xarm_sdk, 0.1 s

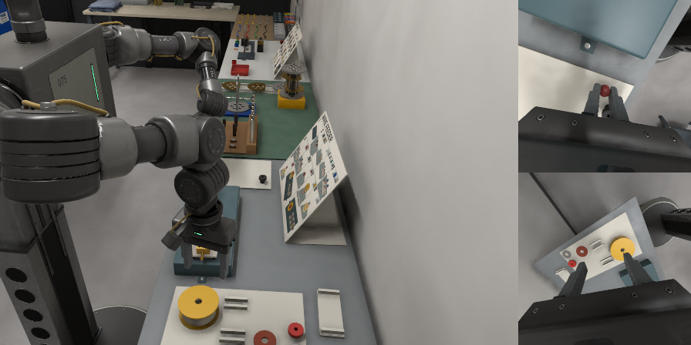R 486 -301 1113, 0 0 -100, -97 24 0, 66. L 350 349 890, 0 0 -100, -98 -18 0, 17. Camera 613 -855 1705, -5 84 -54, 100 8 4
right.set_servo_cartesian([485.5, -300.7, 1112.7, 179.9, -0.1, -104.2])
right.set_gripper_position(512)
left.set_servo_cartesian([349.8, 349.1, 889.7, 179.9, -0.2, -79.7])
left.set_gripper_position(130)

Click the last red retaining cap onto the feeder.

right.set_servo_cartesian([485.2, -300.9, 1112.8, 179.9, 0.0, -104.3])
left.set_servo_cartesian([350.4, 348.2, 918.6, 179.8, -0.1, -79.7])
left.set_gripper_position(0)
